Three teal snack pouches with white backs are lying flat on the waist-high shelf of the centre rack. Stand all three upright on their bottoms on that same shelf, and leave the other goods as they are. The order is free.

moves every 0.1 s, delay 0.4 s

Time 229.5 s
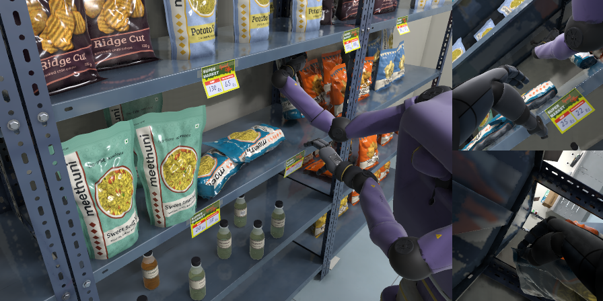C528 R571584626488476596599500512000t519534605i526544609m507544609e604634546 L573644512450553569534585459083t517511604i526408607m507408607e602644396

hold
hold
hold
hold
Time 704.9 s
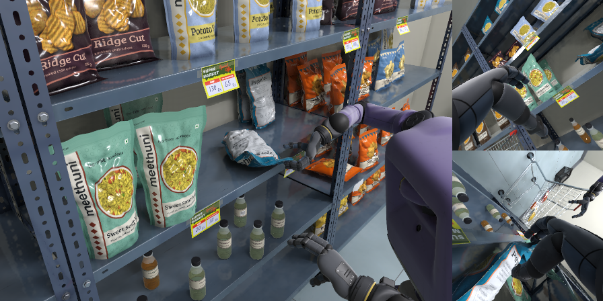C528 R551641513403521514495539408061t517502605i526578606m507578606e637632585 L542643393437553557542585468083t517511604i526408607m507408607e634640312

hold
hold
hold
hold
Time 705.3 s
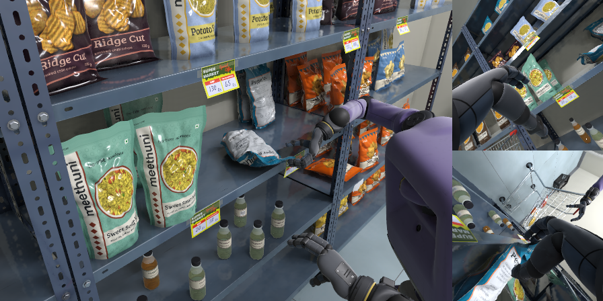C528 R553641515404525511500540409060t517502605i526578606m507578606e640629587 L542643393437553557542585468083t517511604i526408607m507408607e634640312

hold
hold
hold
Rm500499501
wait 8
Rm500499500
Rm500499500
Rm500501500
Rm500501500
hold
hold
hold
hold
hold
Rm500499500
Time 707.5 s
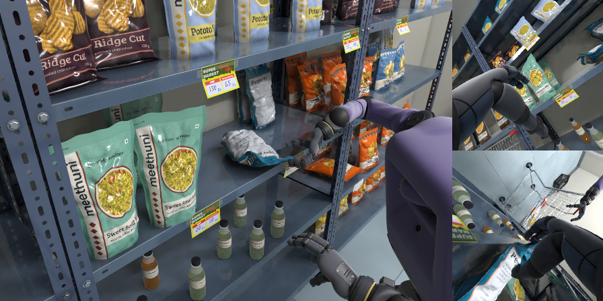C528 R553641515404525511500540408060t517502605i526578607m507578607e640629586 L542643393437553557542585468083t517511604i526408607m507408607e634640312

hold
hold
hold
hold
hold
hold
hold
hold
hold
hold
hold
hold
hold
hold
hold
hold
hold
hold
hold
hold
hold
hold
hold
hold
hold
hold
hold
hold
hold
hold
hold
hold
Rm500500501
hold
hold
hold
hold
Rm500499500
hold
hold
hold
hold
hold
hold
hold
hold
hold
hold
hold
hold
hold
hold
hold
Rm500501500
hold
hold
hold
hold
Rm500499500
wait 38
Rm500499501
hold
hold
hold
hold
Rm500499500
hold
hold
hold
hold
hold
hold
hold
hold
hold
R505498502499499499500t500496500i500505500m500504500
R509498504498498498500m500506500
R513498505498497498500t500496500i500505500m500507500
R514498506497496497500
R514501505498497497500m500501500
R511508501499498498500
R503524491502498499500m500499500
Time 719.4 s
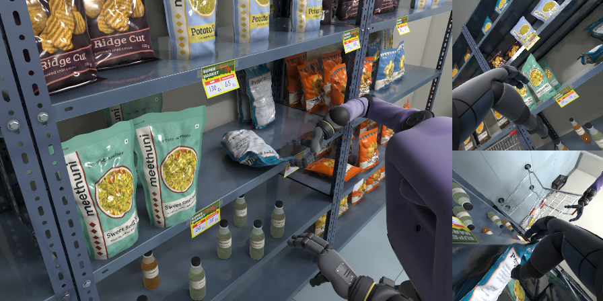C528 R555640516404527510502539408066t516499605i526581607m507581607e642627587 L542643393437553557542585468083t517511604i526408607m507408607e634640312

R494539482506499501500
R487543474507502503500
R483538468506504505500
R480526463503507507500
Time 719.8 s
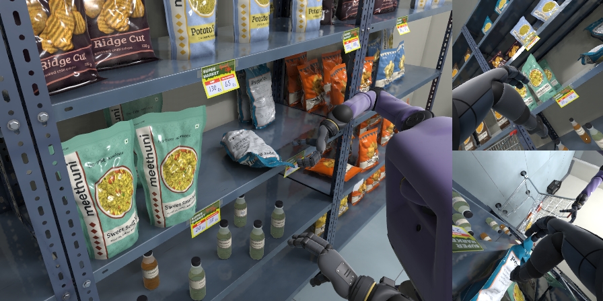C528 R560642517405530504507536407071t516497605i526584607m507584607e649620589 L542642393437553557542585468083t517511604i526408607m507408607e634640312

R479515460500511509500
R480506460496516511500
R483499462492519512500
R490494466488520512500
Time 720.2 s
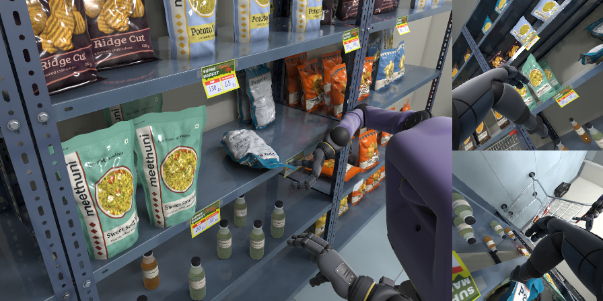C528 R554660507404527509504544410070t516497605i526583607m507583607e635640583 L542643393437553557542585468083t517511604i526408607m507408607e634640312

R497491470485520512500
R502489475484519511500e495532448
R505487480483518511500
R506485484482517511500
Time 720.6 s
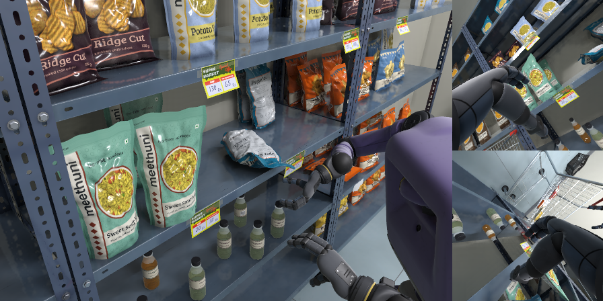C528 R546664491406514529478538410070t516497605i526583607m507583607e620666562 L542643393437553557542585468083t517511604i526408607m507408607e634640312

R507485487481517510500
R508485490481516510500
R508486492481515511500
R508486494481515511500e502506468
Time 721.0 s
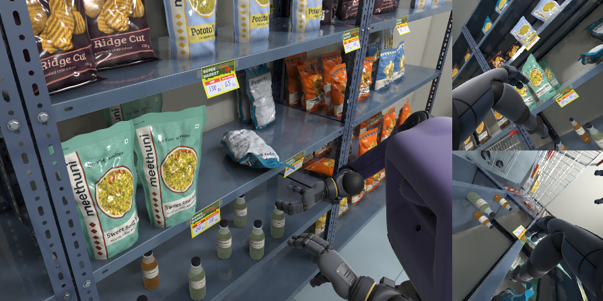C528 R546660480416510553448511415070t516497605i526583607m507583607e618681538 L542643393437553557542585468083t517511604i526408607m507408607e634640312

R508486496480515512500e501503470
R507486498480514513500e502502473
R506488500481513513500e502501476
R505488501481512513500e500499479
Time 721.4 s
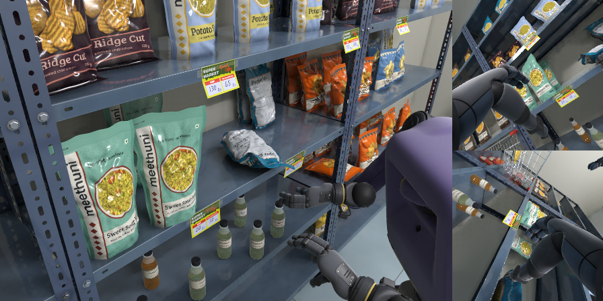C528 R549655476429516569429479432070t516497605i526583607m507583607e620688520 L542643393437553557542585468083t517511604i526408607m507408607e634640312

R504488502481512514500e497497482
R502489504481512516500e488492491
R499490506482511517500e485491495
R495491509483510519500e485491498
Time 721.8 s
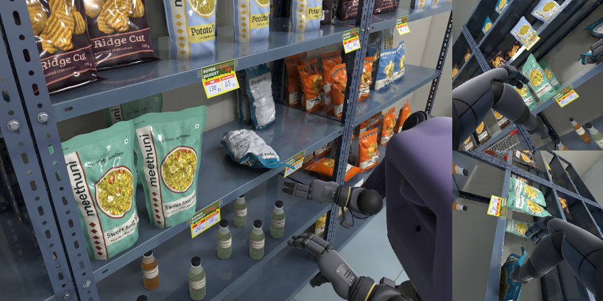C528 R552650475441526577424449459070t516497605i526583607m507583607e621689508 L542643393437553557542585468083t517511604i526408607m507408607e634640312

R493491511484509519500e486491500
R489491514486509521500e487491502
R484491518487508522500
R478492525488507523500
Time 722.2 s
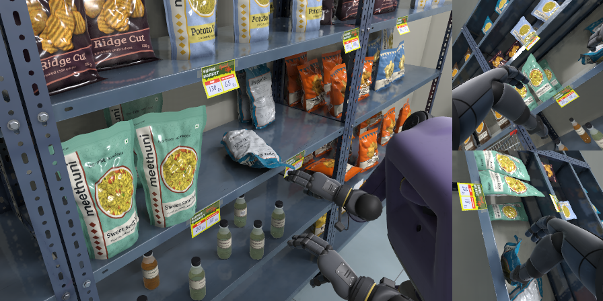C528 R553646476448534578435425490070t516497605i526583607m507583607e617686503 L542643393437553557542585468083t517511604i526408607m507408607e634640312

R476492529490505521500
R485494520494503514500
R496497507
hold
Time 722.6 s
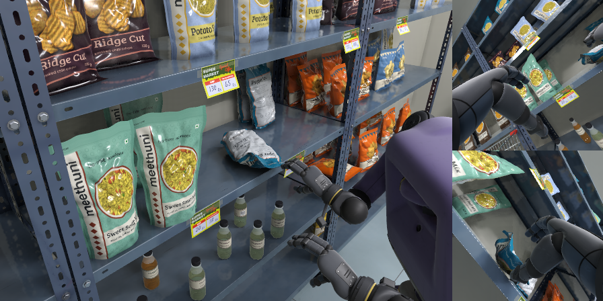C528 R547643482448535578462409515070t516497605i526583607m507583607e612683504 L542643393437553557542585468083t517511604i526408607m507408607e634640312

hold
R499499504
R497500508501501500500
R494500512501502501500
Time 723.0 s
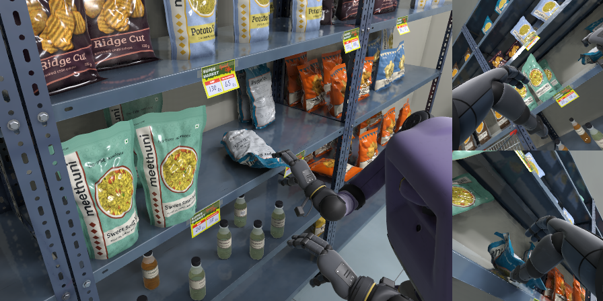C528 R540641490445531578483405526070t516497605i526583607m507583607e609680507 L542643393437553557542585468083t517511604i526408607m507408607e634640312

R491500516501503501500
R490500519501503501500
R490500521502503501500
R490499520502503501500
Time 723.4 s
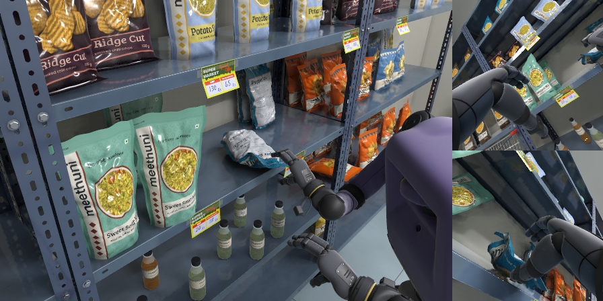C528 R540641491446530578483405525070t516497605i526583607m507583607e609680508 L542643393437553557542585468083t517511604i526408607m507408607e634640312

R490499518501503501500
R493500514
R496499510501501501500
R499499505501501500500
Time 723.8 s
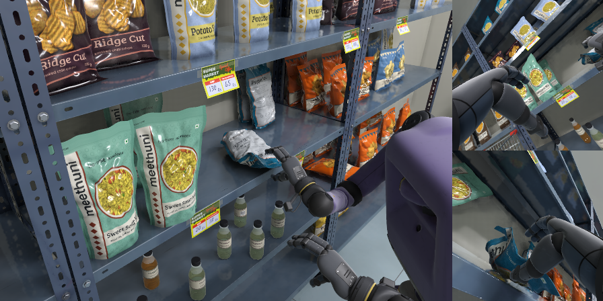C528 R535642499449528581485404524070t516497605i526583607m507583607e608680512 L542643393437553557542585468083t517511604i526408607m507408607e634640312

hold
hold
hold
hold
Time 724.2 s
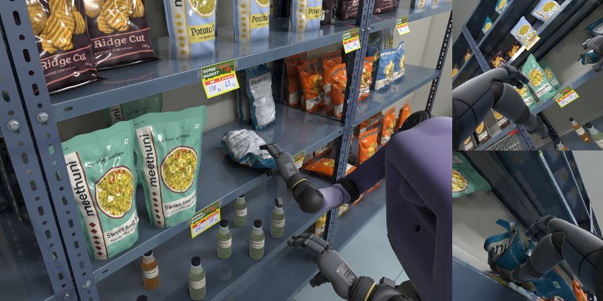C528 R532642505451526583487403522070t516497605i526583607m507583607e607679515 L542643393437553557542585468083t517511604i526408607m507408607e634640312

R501500502t500506500i500495500m500495500
R500500502
R500500502t500506500e498498503
R500500502t500506500i500495500m500495500
R501501502t500506500i500495500m500495500
R501501502t500505500i500495500m500495500
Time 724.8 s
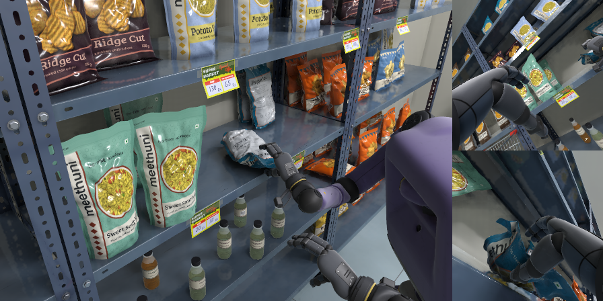C528 R532642505452526584487403522069t516498605i526582607m507582607e607679515 L542643393437553557542585468083t517511604i526408607m507408607e634640312

Rt500505500i500495500m500495500
R501500502t500505500i500495500m500495500
R501501502t500505500i500495500m500495500
R501501501i500495500m500495500
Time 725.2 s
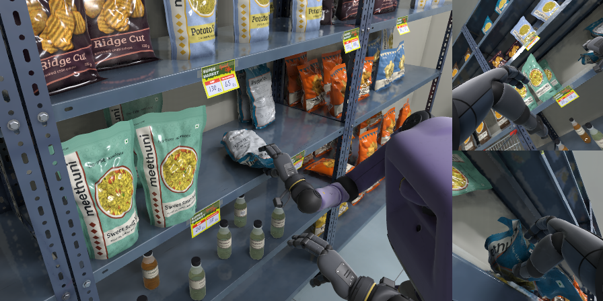C528 R531643505452526584487403522054t517506605i526576607m507576607e606678516 L542643393437553557542585468083t517511604i526408607m507408607e634640312

R501501501t500504500i500495500m500495500
Ri500495500m500495500
R501500502t500504500i500495500m500495500
R501500502i500495500m500495500
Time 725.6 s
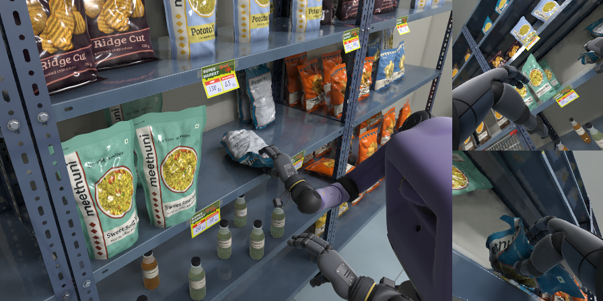C528 R531644506452526584487403522043t517511605i526570607m507570607e607679516 L542643393437553557542585468083t517511604i526408607m507408607e634640312

Rt500504500i500495500m500495500
Rt500504500i500495500m500495500
R501500501t500499500i500495500m500495500
Ri500494500m500494500
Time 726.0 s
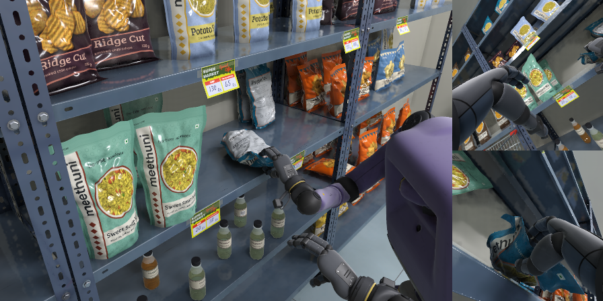C528 R531644506452526584487403522034t517515605i526564607m507564607e607679516 L542643393437553557542585468083t517511604i526408607m507408607e634640312

R501499502i500494500m500494500
Ri500494500m500494500
Ri500494500m500494500
Ri500494500m500494500
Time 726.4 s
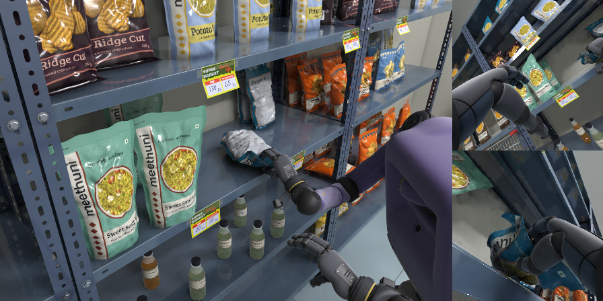C528 R531645506452526584487403522025t517517605i526558607m507558607e607679516 L542643393437553557542585468083t517511604i526408607m507408607e634640312

R501498501i500494499m500494499
Ri500494499m500494499
Ri500494499m500494499
R501498502i500494500m500494500
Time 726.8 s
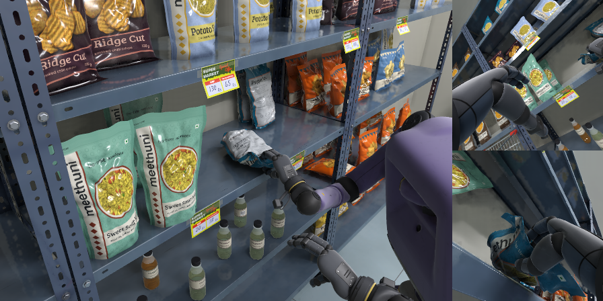C528 R531645506452526584487403522022t517514605i526552607m507552607e607679516 L542643393437553557542585468083t517511604i526408607m507408607e634640312

Ri500494500m500494500
Rt500506500i500498499m500499499
Rt501518498i500492495m500495497
Rt502528494i500486491m500492495
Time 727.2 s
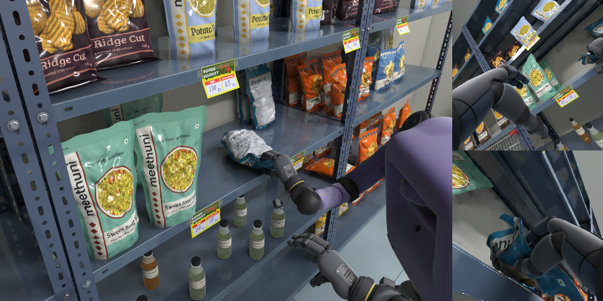C528 R531645506452526584487403522019t516512606i526547607m507547607e607679516 L542643393437553557542585468083t517511604i526408607m507408607e634640312

Rt503533490i500481488m500489494
Rt503528490i500482489m500490495
Rt503524491m500491496
Rt503524491i500484491
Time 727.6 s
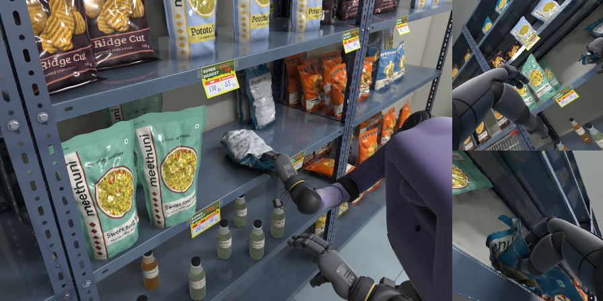C528 R531644506452526584487403522014t516514606i526544607m507544607e607679516 L542643393437553557542585468083t517511604i526408607m507408607e634640312

Rt503525491
Rm500492496
Rt502526490
Rt502526490i500484490
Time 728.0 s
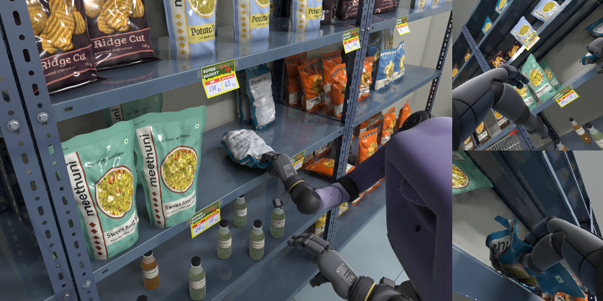C528 R531644506452526584487403522000t517525605i526539605m507539605e607679517 L542643393437553557542585468083t517511604i526408607m507408607e634640312

hold
Rt502526490
R500498501
R500493502499500500500
R500486504499499500500
R500477505498498499500t502526489
R499470507497497498500
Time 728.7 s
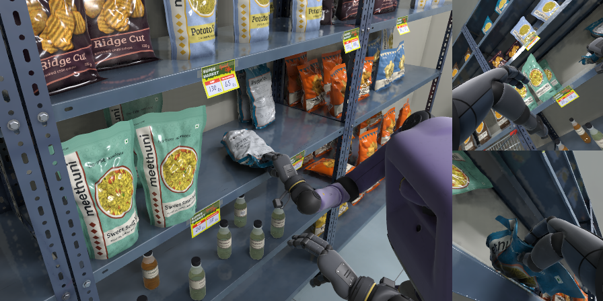C528 R531644506452526584487403522000t517525605i526539606m507539606e607679517 L542643393437553557542585468083t517511604i526408607m507408607e634640312

R499464509497497498500
R498461510498497498500m500491495e486486504
R498462510498496499500e486484504
R497464511498496499500e487485504
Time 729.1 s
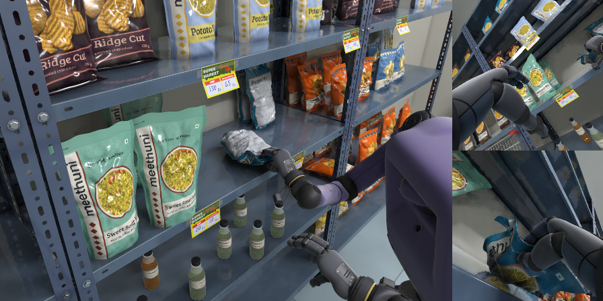C528 R530639507450528582486404524000t517526605i526539606m507539606e605678517 L542643393437553557542585468083t517511604i526408607m507408607e634640312

R495466515498496499500t503526490e488485506
R492468521498496499500e487482514
R490468528499496499500e488480519
R488468533499496499500e490481519
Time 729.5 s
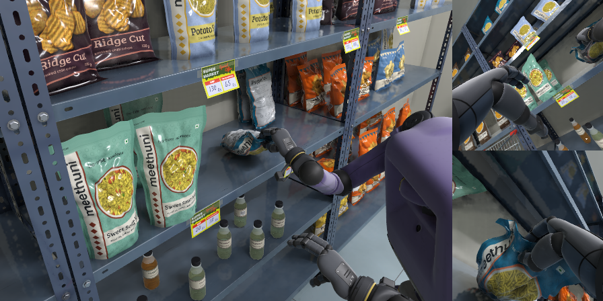C528 R529624511447533578482406527000t517526605i526539606m507539606e600672518 L542643393437553557542585468083t517511604i526408607m507408607e635640312

R487469533499496499500e492482517
R487473530499496499500e493483515
R491479523499497499500e496487512
R495485517500498500500
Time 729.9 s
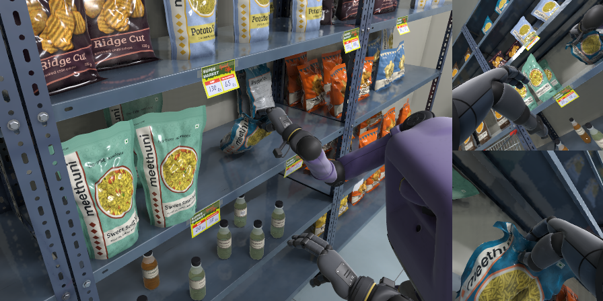C528 R525611520443536574478407529000t517527605i526539606m507539606e595665524 L542643393437553557542585468083t517511604i526408607m507408607e634640312

R498491508
R500496503
hold
hold
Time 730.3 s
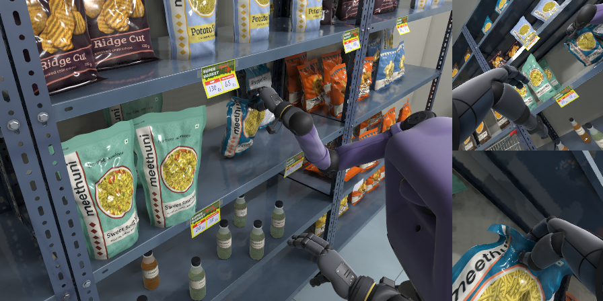C528 R519600532440539570474408530000t517527605i526539606m507539606e592658530 L542643393437553557542585468083t517511604i526408607m507408607e635640312

hold
R502498500
Re499491513
R502499500i500483488e499483525
